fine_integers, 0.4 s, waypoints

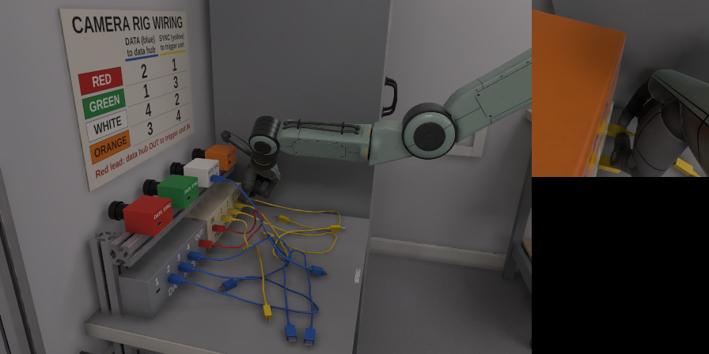R 834 129 41, 35 20 -91, 17 -97 -14, 1, tips 19 42 128, 24 71 132, 8 55 76, -13 52 67. Camera 197 963 512, 53 -77 -36, -83 -56 0
83447,12887,4073,-29071,-2128,-5600,115,1887,4228,12793,2404,7056,13185,784,5450,7552,-1342,5213,6736

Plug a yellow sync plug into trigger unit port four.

82984,12466,4925,-29070,-2145,-5595,933,2088,3558,12801,2404,7570,13082,784,5350,8152,-1342,5013,7236
